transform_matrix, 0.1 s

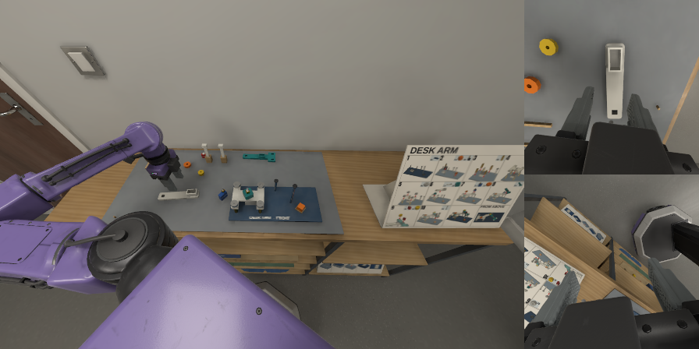R 391 -335 301, 0 0 -100, -99 10 0, 94. L 250 515 98, 0 -1 -100, -89 -46 0, 47. Base. Head 34 52. Camera 113 42 616, 52 34 -78, 56 -83 0
right matrix: -0.105 -0.994 -0.001 0.391 -0.994 0.105 -0.001 -0.335 0.001 0.001 -1.000 0.301; gripper: 0.094
left matrix: 0.459 -0.889 0.002 0.250 -0.889 -0.459 -0.006 0.515 0.007 0.001 -1.000 0.098; gripper: 0.047
base: 0.000 0.000 0.000
head: 0.589 0.901

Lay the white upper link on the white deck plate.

right matrix: -0.105 -0.994 0.000 0.391 -0.994 0.105 -0.001 -0.335 0.001 0.000 -1.000 0.301
left matrix: 0.599 -0.801 -0.002 0.217 -0.801 -0.599 0.001 0.547 -0.002 0.001 -1.000 0.076
